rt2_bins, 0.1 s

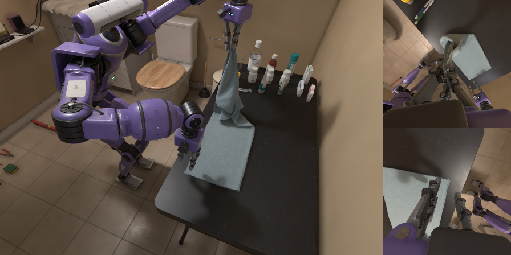R 600 -263 110, -7 -1 -100, -100 -1 7, 43. L 630 185 398, -1 -1 -100, 91 -42 0, 0. Camera 811 -735 833, -26 64 -72, 93 38 0

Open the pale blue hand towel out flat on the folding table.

0 128 133 124 128 128 128 170 128 136 127 130 129 143 248
